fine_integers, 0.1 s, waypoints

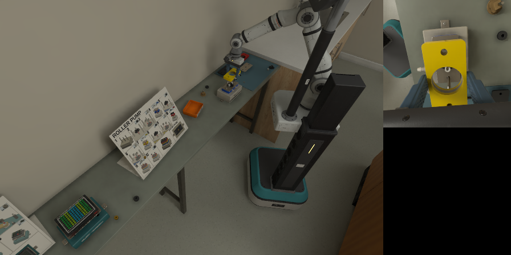R 181 500 1055, 0 -1 -100, 53 85 0, 59. Base. Camera -1085 603 1947, 65 8 -75, 13 -99 0
18051,49993,105492,8653,30165,-81,5942,0,0,0

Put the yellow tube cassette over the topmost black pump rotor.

18074,50053,105024,8712,30172,-46,4634,-47,2,-10
